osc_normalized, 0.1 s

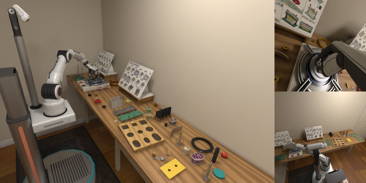R 587 545 95, 0 0 -100, 93 -37 0, 16, tips 16 47 177, 35 85 178, 9 83 177, -14 60 83, -31 58 75. Base. Camera -34 -1216 748, 54 73 -41, 82 -57 5

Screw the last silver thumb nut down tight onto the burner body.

[0.000, 0.000, 0.000, 0.000, 0.000, 0.000, 0.72, -0.003, -0.008, 0.002, 0.000, 0.000, 0.000, 0.001, 0.008, 0.000, 0.000, 0.000, 0.000, 0.000, 0.000, 0.000, 0.000, 0.000, 0.000]
